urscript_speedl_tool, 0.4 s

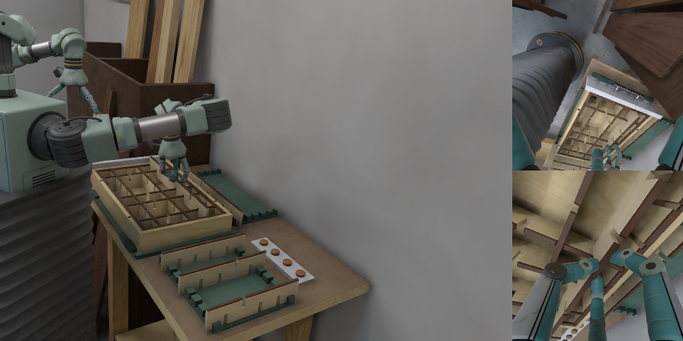R -217 615 1413, 12 99 7, 82 -13 55, 21, tips 0 -6 144, 22 12 148, -22 12 147. L -615 451 1578, 0 100 0, 0 0 100, 142, tips 0 109 127, 95 -55 129, -95 -55 129. Base. Camera 715, 4 37 93, 99 -11 0

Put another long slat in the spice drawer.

speedl(in_tool([-0.002, 0.000, 0.007, 0.02, 0.00, 0.00]), a=5) # right
rq_move(244) # right
set_thumb([0.000, 0.000, 0.000]) # right
set_index([0.000, 0.000, 0.000]) # right
set_middle([0.000, 0.000, 0.000]) # right
speedl(in_tool([0.000, 0.000, 0.000, 0.00, 0.00, 0.00]), a=5) # left
rq_move(0) # left
set_thumb([0.000, 0.000, 0.000]) # left
set_index([0.000, 0.000, 0.000]) # left
set_middle([0.000, 0.000, 0.000]) # left
set_base([0.000, 0.000, 0.000])
